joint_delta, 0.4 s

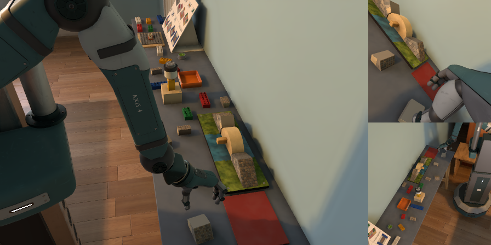R joints -80 49 121 -27 -7, 134 491 891, 8 0 -100, 7 100 0, 67, tips 15 6 125, 21 87 126, 4 88 125. Torso joints 761. Base. Camera 581 241 1565, -72 31 -62, 40 92 1

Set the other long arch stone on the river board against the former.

R523581478440451501t500500500m500500500
